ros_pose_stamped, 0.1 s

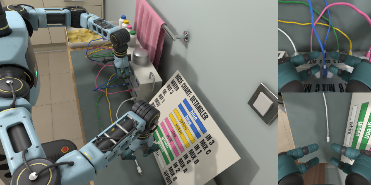R 417 -384 910, 0 0 -100, 100 0 0, 24, tips 19 -20 109, 19 20 109, -19 20 109, -19 -20 109. L 490 55 896, 7 0 -100, 5 100 0, 20, tips 19 18 109, 19 -18 109, -19 -18 109, -19 17 109. Base. Camera 224 -723 1590, 31 65 -69, 93 -34 10
right_pose: {position: {x: 0.4166, y: -0.3837, z: 0.9104}, orientation: {x: 0.707, y: 0.707, z: 0.000, w: 0.000}}
right_gripper: {position: 0.0240}
right_thumb: {thumb_x: 0.0186, thumb_y: -0.0200, thumb_z: 0.1090}
right_index: {index_x: 0.0186, index_y: 0.0203, index_z: 0.1093}
right_middle: {middle_x: -0.0186, middle_y: 0.0203, middle_z: 0.1089}
right_ring: {ring_x: -0.0186, ring_y: -0.0203, ring_z: 0.1093}
left_pose: {position: {x: 0.4897, y: 0.0554, z: 0.8962}, orientation: {x: 0.025, y: 0.999, z: 0.000, w: 0.037}}
left_gripper: {position: 0.0197}
left_thumb: {thumb_x: 0.0186, thumb_y: 0.0178, thumb_z: 0.1088}
left_index: {index_x: 0.0186, index_y: -0.0181, index_z: 0.1089}
left_middle: {middle_x: -0.0186, middle_y: -0.0179, middle_z: 0.1090}
left_ring: {ring_x: -0.0186, ring_y: 0.0174, ring_z: 0.1086}
base: {forward: 0.0000, left: 0.0000, turn_left: 0.000}

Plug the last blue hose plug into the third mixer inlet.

right_pose: {position: {x: 0.4166, y: -0.3837, z: 0.9104}, orientation: {x: 0.707, y: 0.707, z: 0.000, w: 0.001}}
right_thumb: {thumb_x: 0.0186, thumb_y: -0.0204, thumb_z: 0.1090}
right_index: {index_x: 0.0186, index_y: 0.0208, index_z: 0.1088}
right_middle: {middle_x: -0.0186, middle_y: 0.0206, middle_z: 0.1088}
right_ring: {ring_x: -0.0186, ring_y: -0.0209, ring_z: 0.1086}
left_pose: {position: {x: 0.4911, y: 0.0555, z: 0.8897}, orientation: {x: 0.013, y: 0.998, z: -0.002, w: 0.069}}
left_gripper: {position: 0.0195}
left_thumb: {thumb_x: 0.0186, thumb_y: 0.0178, thumb_z: 0.1086}
left_index: {index_x: 0.0186, index_y: -0.0182, index_z: 0.1088}
left_middle: {middle_x: -0.0186, middle_y: -0.0180, middle_z: 0.1089}
left_ring: {ring_x: -0.0186, ring_y: 0.0169, ring_z: 0.1086}
base: {forward: 0.0001, left: 0.0000, turn_left: 0.000}
